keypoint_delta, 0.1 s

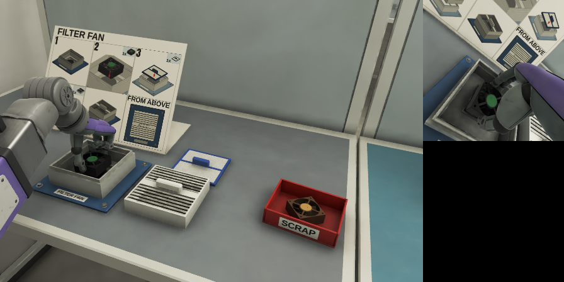R -255 462 693, -1 100 -1, 36 1 93, 54, tips 15 11 123, 24 80 123, 6 80 123, -8 29 64, -17 31 57. Base. Camera 514, 2 50 87, 100 -5 0

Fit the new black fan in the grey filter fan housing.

R500502501506501514496501487t502534491i498479497m500481495r500499499l501500501 B500500500
